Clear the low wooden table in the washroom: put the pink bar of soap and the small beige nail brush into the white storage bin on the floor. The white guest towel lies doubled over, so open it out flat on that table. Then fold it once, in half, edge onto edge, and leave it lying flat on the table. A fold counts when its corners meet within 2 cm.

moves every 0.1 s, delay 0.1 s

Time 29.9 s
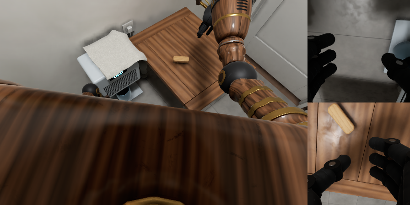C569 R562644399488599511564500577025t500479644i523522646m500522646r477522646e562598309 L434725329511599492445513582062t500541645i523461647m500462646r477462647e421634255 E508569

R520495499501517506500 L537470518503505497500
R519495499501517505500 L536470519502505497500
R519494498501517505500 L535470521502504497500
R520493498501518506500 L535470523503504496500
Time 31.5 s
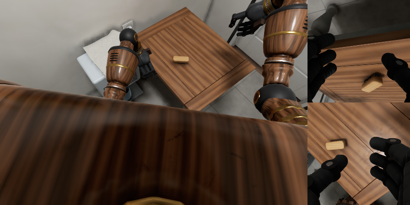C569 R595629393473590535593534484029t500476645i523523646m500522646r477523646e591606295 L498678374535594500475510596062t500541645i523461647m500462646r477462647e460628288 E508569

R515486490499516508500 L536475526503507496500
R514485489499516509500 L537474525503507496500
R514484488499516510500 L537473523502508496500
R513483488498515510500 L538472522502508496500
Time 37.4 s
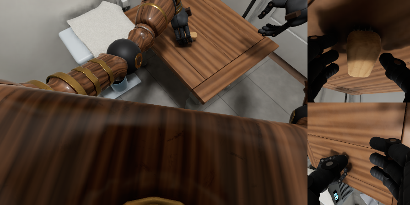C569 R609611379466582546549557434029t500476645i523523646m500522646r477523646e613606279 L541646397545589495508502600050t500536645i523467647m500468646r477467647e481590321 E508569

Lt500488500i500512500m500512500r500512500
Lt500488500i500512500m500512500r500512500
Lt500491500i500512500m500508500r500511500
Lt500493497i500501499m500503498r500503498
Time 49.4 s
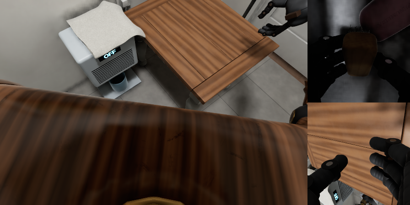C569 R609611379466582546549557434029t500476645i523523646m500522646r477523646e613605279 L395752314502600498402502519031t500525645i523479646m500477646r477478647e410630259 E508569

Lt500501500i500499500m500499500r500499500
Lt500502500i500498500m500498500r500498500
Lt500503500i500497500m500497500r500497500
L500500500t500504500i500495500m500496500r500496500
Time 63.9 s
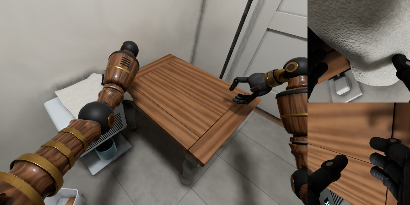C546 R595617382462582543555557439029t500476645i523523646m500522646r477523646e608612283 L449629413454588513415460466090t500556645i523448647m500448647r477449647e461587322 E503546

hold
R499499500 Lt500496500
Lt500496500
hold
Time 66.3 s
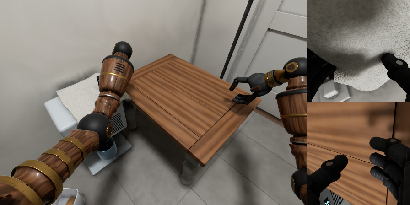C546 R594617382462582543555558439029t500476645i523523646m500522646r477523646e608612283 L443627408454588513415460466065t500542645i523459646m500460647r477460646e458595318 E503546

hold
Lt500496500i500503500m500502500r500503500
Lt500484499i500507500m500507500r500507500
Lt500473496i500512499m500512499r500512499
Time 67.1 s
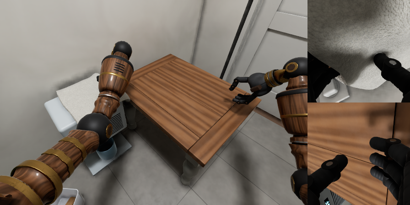C546 R595617382462582543555558439029t500476645i523523646m500522646r477523646e608612283 L443627408454588513415460465041t500529643i523466646m500470646r477473645e458595318 E503546

Lt500498501i500508500r500501501
Lt500499501i500507500m500503500
Lt500500501i500506500m500502500r500500501
Lm500501500
Lt500500501r500499500
Li500505500
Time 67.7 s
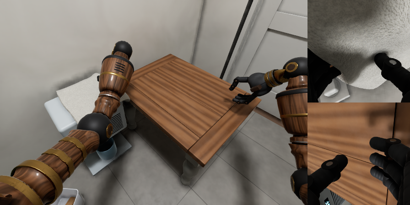C546 R594617382462582543555558439029t500476645i523523646m500522646r477523646e608612283 L443626408454588513415460465042t500531644i523467647m500471646r477473646e458595318 E503546

Lt500501501
Li500504499
L498506498
R499500501 L497506498
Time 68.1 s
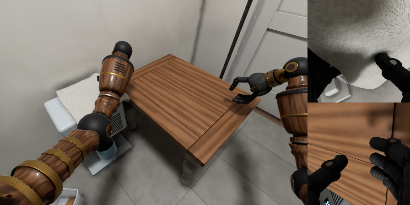C546 R594617382462582543555558439029t500476645i523523646m500522646r477523646e608612284 L443626408454588513415460465043t500532644i523468647m500471646r477472646e458595318 E503546

hold
hold
R499500500 Li500504500
Lt500501500i500503500m500500501r500499500
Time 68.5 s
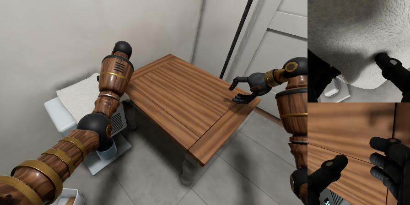C546 R594617383462582543555558439029t500476645i523523646m500522646r477523646e608611284 L443626408454588513415460465043t500532644i523467647m500471646r477472646e458595318 E503546

Lt500503501i500501500m500497501r500496501
L498505499t500504501i500499500m500496500r500495500
R501500499 L499504500t500504501i500498500m500495500r500494500
Lt500501501i500502500m500499500r500499500
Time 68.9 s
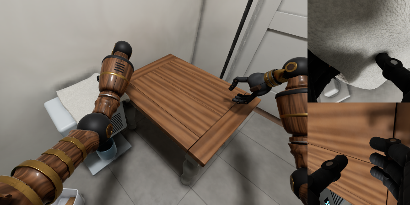C546 R594617382462582543555558439029t500476645i523523646m500522646r477523646e608612283 L443626408454588513415461465046t500533644i523466647m500469647r477470647e458595318 E503546

L498503500
L498502500i500501500m500501500r500501500
R499499500 L498502500t500490498i500505499m500506499r500505499
L498502500t500478494i500513497m500512497r500511497
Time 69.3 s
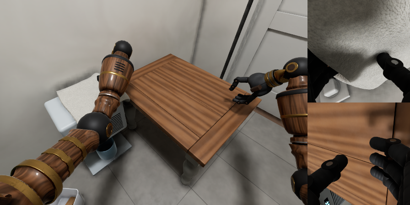C546 R594617382462582543555558439029t500476645i523523646m500522646r477523646e608612283 L443626408454588513415460466049t500534645i523466647m500467647r477468647e458595318 E503546

L499501500t500468488i500520496m500518496r500518496
L501501501t500469488i500521495m500517496r500516496
L501501501t500474489i500521495m500517496r500514497
L500501500t500479491i500520495m500517496r500513497
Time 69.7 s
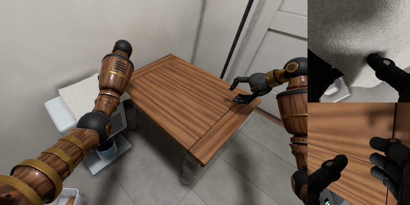C546 R595617382462582543555558439029t500476645i523523646m500522646r477523646e608611283 L444626409454588513415461465024t500517640i523472646m500476645r477479644e458594319 E503546

L500501499t500483493
L500501499t500484494i500518496m500515496r500510498
L499501499m500515496r500509498
L499500499t500484493i500517495m500515496r500510497
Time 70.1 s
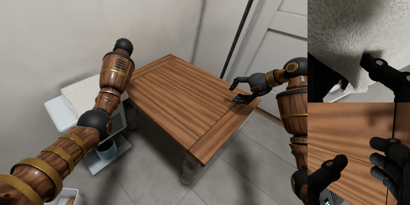C546 R595617382462582543555557439029t500476645i523523646m500522646r477523646e608612283 L445625410455588513415461465011t500510638i523478645m500481645r477485643e459592319 E503546

L500499499t500483492i500518495m500516495r500511496
L500498500m500517495r500512496
R500499500 L500498500t500483491i500518494
L500497500t500482491m500517494r500513496
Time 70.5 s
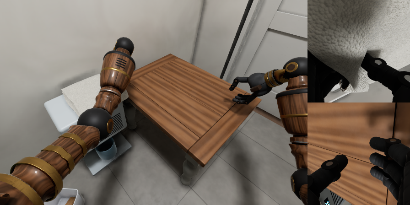C546 R594617382462582543555557439029t500476645i523523646m500522646r477523646e608612283 L446624410455588513415461465009t500508639i523480646m500482646r477486644e459591320 E503546

L500498500t500482490m500517494
L500498500i500517494
L500498501t500481490i500517494m500517494r500513495
L500498500m500517494
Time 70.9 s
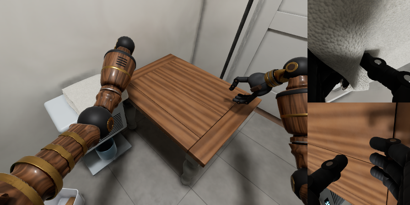C546 R594617382462582543555557439029t500476645i523523646m500522646r477523646e608611283 L446623410455588513415461466008t500509640i523483646m500483646r477486645e460590320 E503546

R500499499 Lr500514494
Lt500480489i500516494m500517493
Lm500518493
hold
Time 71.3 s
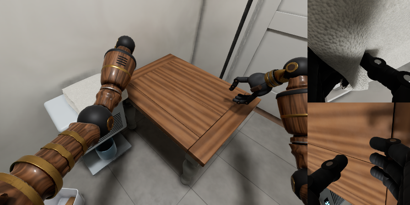C546 R595617382462582543555557439029t500476645i523523646m500522646r477523646e608611283 L446623411455588513415461466007t500509640i523484646m500483646r477486646e460589321 E503546

hold
hold
L499500499
hold
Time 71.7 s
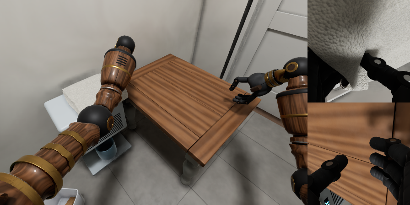C546 R594617382462582543555557439029t500476645i523523646m500522646r477523646e608611283 L447623411455588513415461466007t500509640i523484646m500484646r477486645e460589321 E503546

hold
Lr500515494
hold
R500499500
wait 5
L506497505501499498500
L513495510503498496500
L518496512504498495500
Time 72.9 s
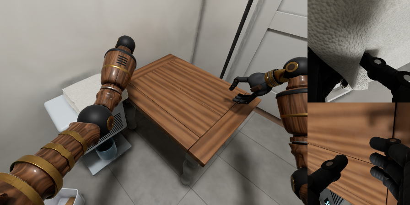C546 R595617382462582543555557439029t500476645i523523646m500522646r477523646e608611283 L447623411455588513415461465007t500509640i523485646m500484646r477486646e460588321 E503546

L520501512504498494500
L520505511504498493500
L519508509504498493500
L518509509505498493500
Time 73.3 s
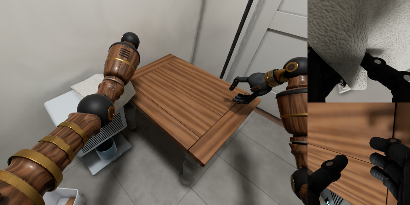C546 R595617382462582543555557439029t500476645i523523646m500522646r477523646e608611283 L456623417462591516413471460007t500509640i523486645m500484646r477486646e462580324 E503546

L518510509505498492500
L519509508505498491500
L519508508506498492500t500480489
L520509507506498492500
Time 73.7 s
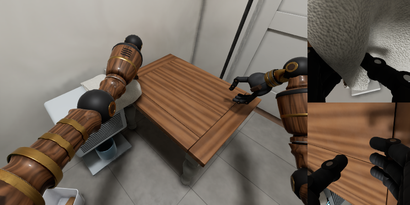C546 R595617382462582543555557439029t500476645i523523646m500522646r477523646e608611283 L463627420471593521412482456006t500508640i523486645m500484646r477486646e463578324 E503546

L520508507505498492500
L518507506505499493500
L515505505505499494500
R500500500 L509505503503500496500
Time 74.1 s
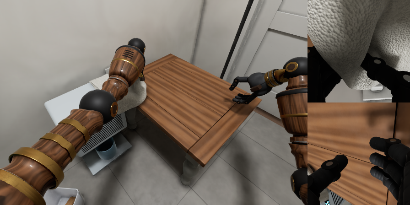C546 R594617382462582543555558439029t500476645i523523646m500522646r477523646e608611283 L473631424482594528412497453006t500508640i523486645m500484646r477486646e464578324 E503546

R500500500 L504501501501500498500
L501500500500500499500r500516493
R501500499
hold
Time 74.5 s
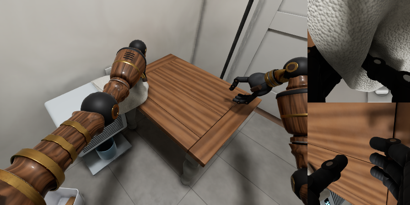C546 R595617382462582543555557439029t500476645i523523646m500522646r477523646e608611283 L476632424485594530412502452006t500508640i523486646m500484646r477486646e465579323 E503546

hold
hold
R499499501
hold
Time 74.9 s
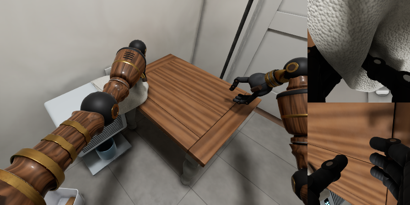C546 R595617382462582543555557439029t500476645i523523646m500522646r477523646e609611283 L476632424485594530412501452006t500508640i523486646m500484646r477486646e465579323 E503546

Lt500482490m500517494r500515494
L500501501502500494500t500484492i500512495m500515494r500513494
L501501501503500488500t500486494i500511496m500514495r500512495
L500502501504500486500t500491496i500508497m500511496r500509496
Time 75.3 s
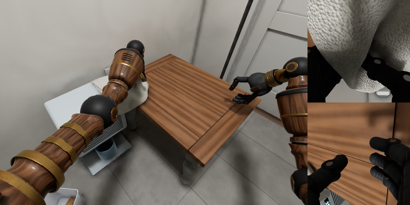C546 R594617382462582543555557439029t500476645i523523646m500522646r477523646e608611283 L475632425491594532412507452007t500508640i523486646m500484647r477486646e464581323 E503546

L501502501504501486500t500493498i500507498m500510497r500508497
L501502500503501488500t500496499i500505498m500508497r500506497
L502502501502500492500t500504502i500500499m500502499r500500499
L502502501501500494500t500511503i500496500m500497499r500496500
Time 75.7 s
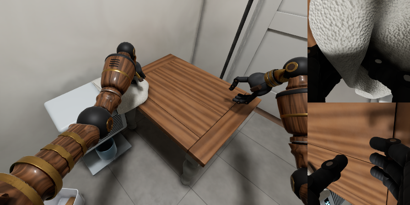C546 R594617382462582543555557439029t500476645i523523646m500522646r477523646e608611283 L476632425507593536415524454009t500510641i523485647m500483647r477485647e459590320 E503546

L502502501501500495500t500511503
L502501501502500495500t500514503i500493500m500495499r500493500
L502500501502500495500t500511502i500496500m500496500r500496500
L502501501501500495500t500514502i500495500m500494500r500494500
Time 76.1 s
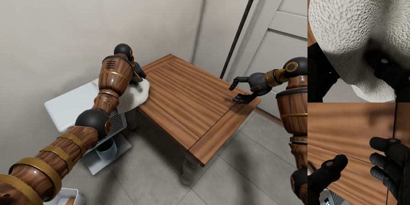C546 R595617382462582543555557439029t500476645i523523646m500522646r477523646e608611283 L477633426514591538417532454024t500520644i523479646m500479646r477479647e457592320 E503546

L502502501501500495500t500512501m500497500r500497500
L501503501501500495500t500513501i500495500m500496500r500496500
R500500499 L501503500501501495500t500512501m500497500r500497500
L502504500t500514501i500495500m500495500r500495500
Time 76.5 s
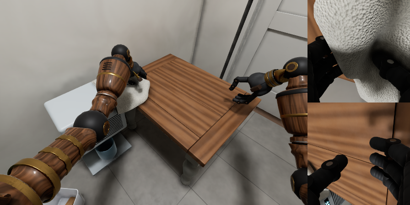C546 R595617382462582543555558439029t500476645i523523646m500522646r477523646e608611284 L478632427521589540420539455036t500529645i523475647m500475646r477475647e456594319 E503546

R500500501 L502504501t500513500i500496500
R499500501 L502504501t500515500i500495500m500495500r500494500
L501504501t500514500i500495500m500496500
L501504501t500515500i500495500m500495500r500495500
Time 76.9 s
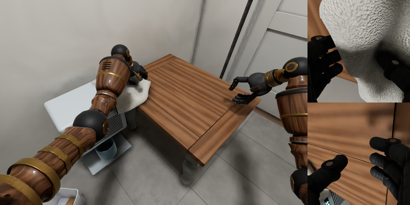C546 R594617383462582543555558439029t500476645i523523646m500522646r477523646e608611284 L480632427523589540420540456047t500535644i523470647m500470646r477469647e455593320 E503546

L501504501t500515500i500495500m500495500r500495500
L501504501t500516500i500495500m500494500r500495500
L502503500t500516501i500495500m500495500r500495500
L502503500t500516501i500495500m500495500r500495500
